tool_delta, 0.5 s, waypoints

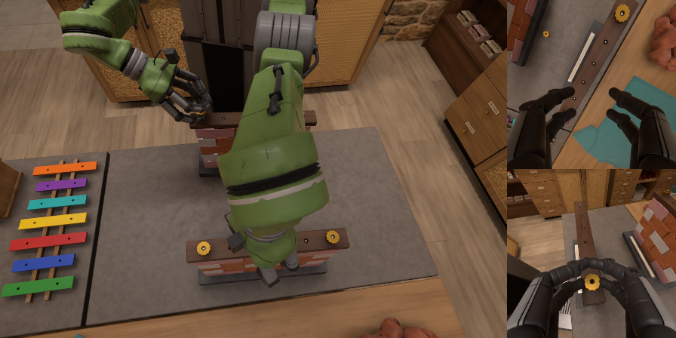R -107 488 429, 74 67 -6, -8 0 -100, 0, tips 19 -7 142, 18 3 140, -18 18 146, -18 -17 145. L 21 448 98, 0 100 0, 55 0 -84, 49, tips 18 33 147, 18 -33 147, -18 -32 146, -18 32 146. Base. Camera 782, 2 88 48, 100 -2 0

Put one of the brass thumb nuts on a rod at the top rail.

R500500503t500513493i500482489m500465481r500533482 L500500500500500500499i500500500m500501500r500500500 B500500500
